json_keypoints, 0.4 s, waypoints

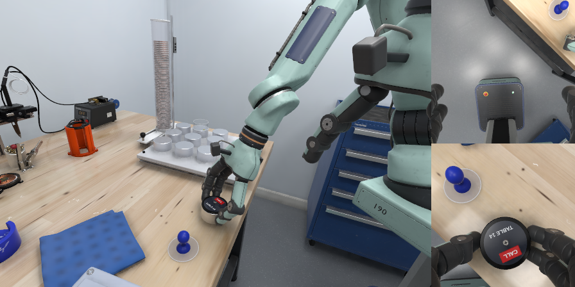R 608 -311 913, 37 -4 -93, -11 -99 0, 56, tips 0 -38 176, 15 40 178, -15 40 178. L 529 -60 1130, 0 0 -100, 0 -100 0, 152, tips 0 92 177, 15 -91 178, -15 -91 178. Camera 793 65 1273, -37 -83 -42, -92 38 7
{"right": {"points": [563.3, -306.4, 1023.9, 611.9, -273.5, 912.6, 603.8, -349.1, 912.6], "thumb": [0.0, -38.4, 176.2], "index": [15.2, 40.0, 177.6], "middle": [-15.2, 40.3, 177.8]}, "left": {"points": [529.1, -59.6, 1250.2, 529.1, -145.7, 1130.2, 529.1, 26.6, 1130.2], "thumb": [0.0, 92.0, 176.6], "index": [15.2, -90.6, 178.0], "middle": [-15.2, -90.6, 178.0]}}

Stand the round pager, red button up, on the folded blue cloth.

{"right": {"points": [576.5, -306.5, 1064.4, 624.4, -280.7, 953.1, 617.8, -341.9, 953.1], "thumb": [0.0, -27.3, 174.0], "index": [15.2, 30.9, 176.6], "middle": [-15.2, 31.1, 176.6]}, "left": {"points": [528.7, -59.5, 1250.5, 528.7, -145.6, 1130.5, 528.7, 26.7, 1130.5]}}
